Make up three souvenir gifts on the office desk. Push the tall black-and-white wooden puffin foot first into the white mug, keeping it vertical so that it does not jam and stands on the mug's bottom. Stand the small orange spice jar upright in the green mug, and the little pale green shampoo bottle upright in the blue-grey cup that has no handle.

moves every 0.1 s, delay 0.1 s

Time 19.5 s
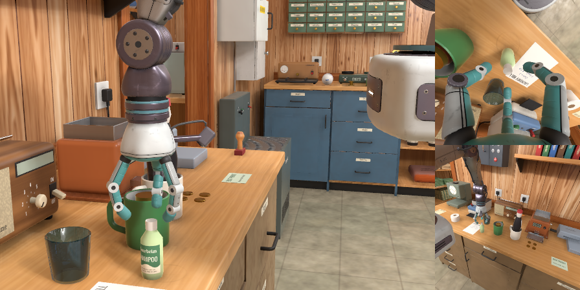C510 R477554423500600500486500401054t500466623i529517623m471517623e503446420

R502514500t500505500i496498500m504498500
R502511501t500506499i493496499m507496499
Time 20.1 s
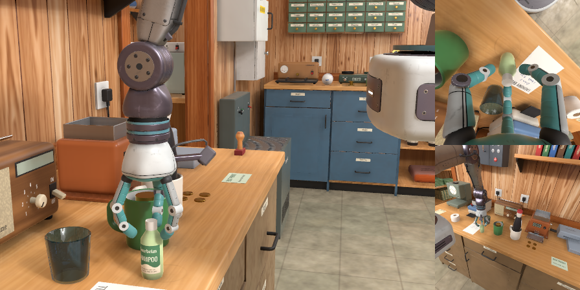C510 R477561423500600500486500401042t500472623i524514623m476514623e501452420

Rt500504500i496498500m503498500
Ri496498500m504498500
Rt500505500i496497500m504498500
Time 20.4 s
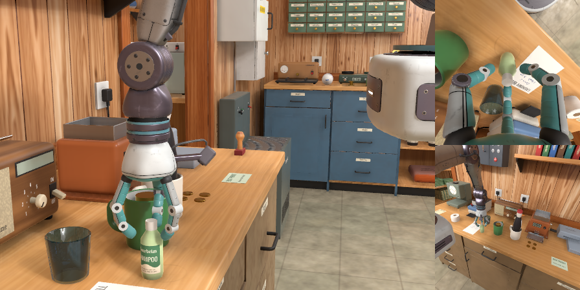C510 R477561423500600500486500401042t500472623i524514623m476514623e501452420

Rt500504500i496498500m504498500
Rt500504500i496498500m504498500
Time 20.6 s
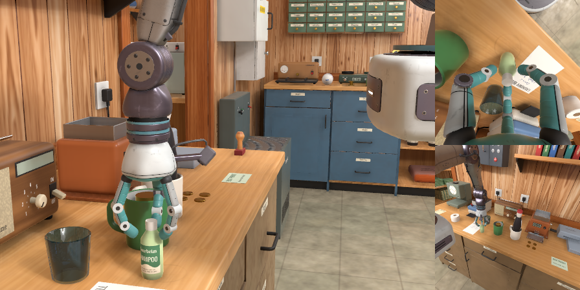C510 R477561423500600500486500401036t500475623i521512623m479512623e501452420

Rt500505500i496498500m504498500
Rt500505500i496498500m504498500
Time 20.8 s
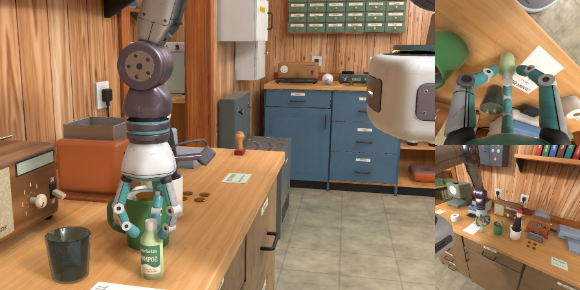C510 R477561423500600500486500401031t500478623i519511623m481511623e501452420

Rt500501500i499500500m501500500
Rt500505498i493496497m507496497
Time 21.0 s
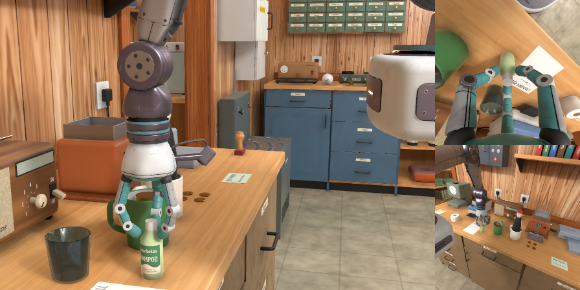C510 R477561423500600500486500401028t500480624i518510624m482511624e501452420

Rt500510495i486492493m514492493
Rt500514493i482490490m517490490
Rt500513494m516491491
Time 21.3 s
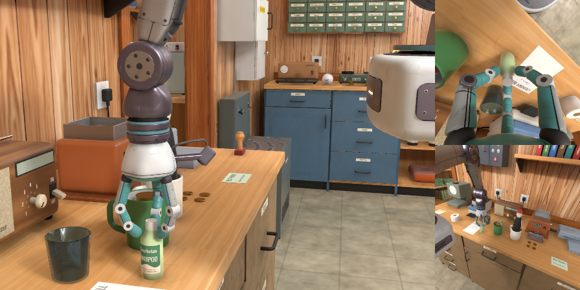C510 R477561423500600500486500401026t500480623i517510623m483510623e501452420

hold
hold
